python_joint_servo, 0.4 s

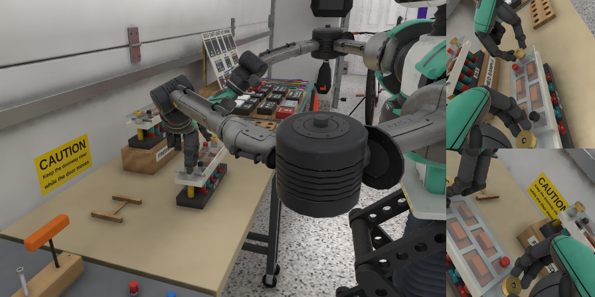R joints 102 48 -100 109 65 -53 46, 539 -92 964, 2 1 -100, 91 42 3, 15, tips 15 31 124, 24 64 125, 5 58 123, -10 43 56, -22 42 51. L joints 85 45 -79 89 104 -61 -37, 541 96 961, 1 -3 -100, -26 97 -3, 20, tips 16 -27 125, 24 -63 125, 6 -62 125, -10 -43 55, -22 -42 51. Torso joints 258. Base. Camera 278 766 1298, 24 -89 -38, -96 -27 0
right.servo_j([1.786, 0.839, -1.749, 1.898, 1.139, -0.933, 0.795])
right.gripper.move(0.015)
right.move_thumb(0.015, 0.031, 0.124)
right.move_index(0.024, 0.064, 0.125)
right.move_middle(0.005, 0.058, 0.123)
right.move_ring(-0.010, 0.043, 0.056)
right.move_little(-0.022, 0.042, 0.051)
left.servo_j([1.489, 0.788, -1.375, 1.553, 1.822, -1.061, -0.654])
left.gripper.move(0.020)
left.move_thumb(0.016, -0.027, 0.125)
left.move_index(0.024, -0.063, 0.125)
left.move_middle(0.006, -0.062, 0.125)
left.move_ring(-0.010, -0.043, 0.055)
left.move_little(-0.022, -0.042, 0.051)
torso.move(0.258)
base.move(0.000, 0.000, 0.000)

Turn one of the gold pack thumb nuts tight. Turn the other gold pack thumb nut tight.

right.servo_j([1.820, 0.838, -1.747, 1.903, 1.165, -0.946, 0.794])
right.gripper.move(0.000)
right.move_thumb(0.024, 0.060, 0.113)
right.move_index(0.021, 0.046, 0.119)
right.move_middle(0.005, 0.051, 0.121)
right.move_little(-0.021, 0.041, 0.051)
left.servo_j([1.519, 0.802, -1.368, 1.587, 1.799, -1.067, -0.564])
left.gripper.move(0.029)
left.move_thumb(0.015, -0.023, 0.124)
left.move_index(0.024, -0.070, 0.125)
left.move_middle(0.006, -0.069, 0.125)
left.move_ring(-0.010, -0.042, 0.060)
left.move_little(-0.022, -0.041, 0.054)
